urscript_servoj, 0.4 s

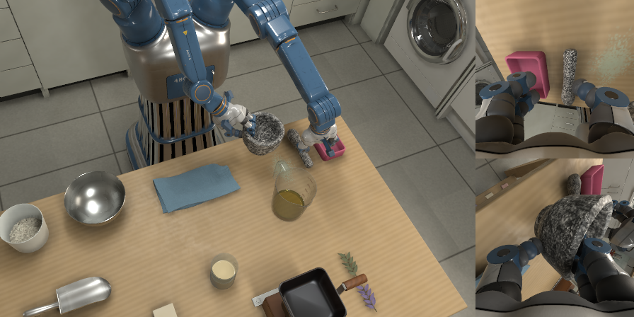R joints -31 49 -26 110 -82 -30 42, 524 49 123, 35 59 -72, 36 63 69, 18, tips 0 -27 115, 15 14 117, -14 14 116. L joints -11 72 -39 43 4 73 85, 635 248 104, -8 21 -97, -1 -98 -21, 46, tips 0 35 116, 15 -33 117, -15 -33 117. Torso joints 256. Camera 1215 -389 1238, -46 28 -84, 40 91 9
servoj([-0.5400, 0.8609, -0.4482, 1.9152, -1.4311, -0.5274, 0.7413]) # right
rq_move(214) # right
set_thumb([0.000, -0.027, 0.115]) # right
set_index([0.015, 0.014, 0.117]) # right
set_middle([-0.014, 0.014, 0.116]) # right
servoj([-0.1850, 1.2608, -0.6739, 0.7459, 0.0694, 1.2691, 1.4885]) # left
rq_move(153) # left
set_thumb([0.000, 0.035, 0.116]) # left
set_index([0.015, -0.033, 0.117]) # left
set_middle([-0.015, -0.033, 0.117]) # left
set_torso([0.256])

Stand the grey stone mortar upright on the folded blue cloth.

servoj([-0.3909, 0.8212, -0.5007, 1.9049, -1.5562, -0.6594, 0.7145]) # right
rq_move(248) # right
set_thumb([0.000, -0.008, 0.105]) # right
set_index([0.016, 0.000, 0.108]) # right
set_middle([-0.016, 0.000, 0.107]) # right
servoj([-0.1890, 1.2555, -0.6745, 0.7583, 0.0689, 1.2622, 1.4883]) # left
